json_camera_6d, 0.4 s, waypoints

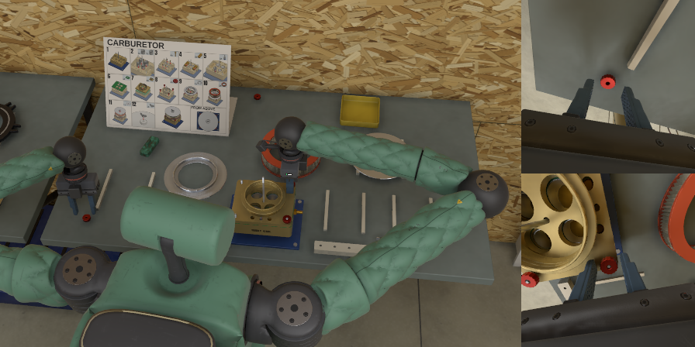R 87 29 1813, 3 65 76, 11 -76 64, 36. L -521 108 1862, 3 80 59, 100 -4 0, 42. Base. Camera 1512, -2 -65 -76
{"right": {"position": [0.087, 0.029, 1.813], "rotation": [-0.993, -0.064, 0.097, 0.111, -0.757, 0.643], "gripper": 0.036}, "left": {"position": [-0.521, 0.108, 1.862], "rotation": [-0.024, -0.593, 0.805, 0.999, -0.038, 0.002], "gripper": 0.042}, "base": [0.000, 0.000, 0.000]}

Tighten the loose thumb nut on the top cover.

{"right": {"position": [0.085, 0.030, 1.813], "rotation": [-0.999, -0.016, 0.047, 0.043, -0.756, 0.653], "gripper": 0.038}, "left": {"position": [-0.521, 0.107, 1.862], "rotation": [-0.024, -0.593, 0.805, 0.999, -0.039, 0.002], "gripper": 0.042}, "base": [0.000, 0.000, 0.000]}
